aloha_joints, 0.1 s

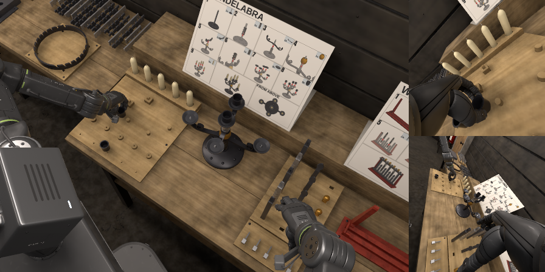R joints -40 118 44 110 130 -51 -35, 471 -225 324, 0 0 -100, 44 90 0, 81, tips 13 -10 103, 18 89 104, 3 89 105, -11 90 102, -24 88 86. L joints 76 91 -120 119 16 -46 98, 376 441 32, 0 0 -100, -88 -47 0, 22, tips 12 -22 104, 20 -57 105, 4 -56 105, -8 -34 50, -17 -34 45. Torso joints 784. Base. Camera 188 -290 1190, 28 37 -89, 80 -59 1
[1.333, 1.581, -2.101, 2.070, 0.286, -0.807, 1.707, 0.28, 0.012, -0.022, 0.104, 0.020, -0.057, 0.105, 0.004, -0.056, 0.105, -0.008, -0.034, 0.050, -0.017, -0.034, 0.045, -0.699, 2.058, 0.762, 1.913, 2.272, -0.889, -0.609, 1.00, 0.013, -0.010, 0.103, 0.018, 0.089, 0.104, 0.003, 0.089, 0.105, -0.011, 0.090, 0.102, -0.024, 0.088, 0.086, 0.784, 0.000, 0.000, 0.000]

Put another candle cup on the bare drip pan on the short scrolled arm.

[1.353, 1.622, -2.068, 2.108, 0.343, -0.827, 1.635, 0.09, 0.014, -0.042, 0.098, 0.018, -0.045, 0.102, 0.004, -0.047, 0.101, -0.008, -0.034, 0.049, -0.017, -0.034, 0.043, -0.698, 2.057, 0.762, 1.914, 2.272, -0.889, -0.609, 1.00, 0.013, -0.010, 0.103, 0.018, 0.089, 0.104, 0.003, 0.089, 0.105, -0.011, 0.090, 0.102, -0.024, 0.088, 0.086, 0.785, 0.000, 0.000, 0.000]
